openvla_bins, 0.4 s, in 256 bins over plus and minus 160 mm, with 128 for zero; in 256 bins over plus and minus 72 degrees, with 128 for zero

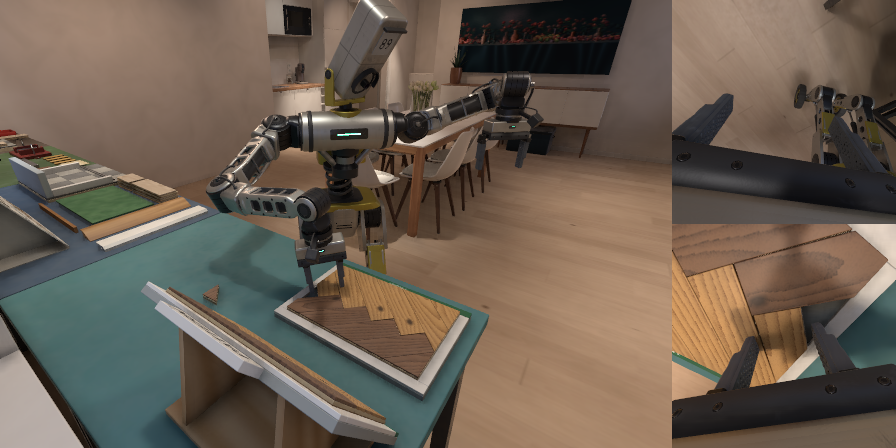R -23 144 832, 13 89 44, -98 18 -7, 62. L 460 -169 977, 1 90 44, -99 7 -12, 110. Base. Camera 531, -1 -90 -44

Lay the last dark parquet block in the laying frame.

132 124 127 128 128 128 143 128 128 128 128 128 128 255 128 128 128
